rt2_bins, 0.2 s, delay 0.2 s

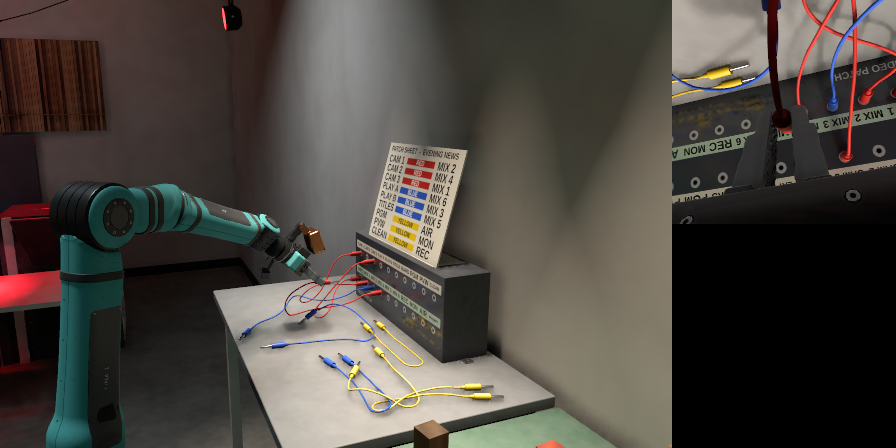R 566 530 133, 72 11 -68, -16 99 -1, 13. Camera 390 -941 604, 15 97 -20, 99 -15 -1

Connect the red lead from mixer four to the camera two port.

0 147 159 136 128 128 129 255
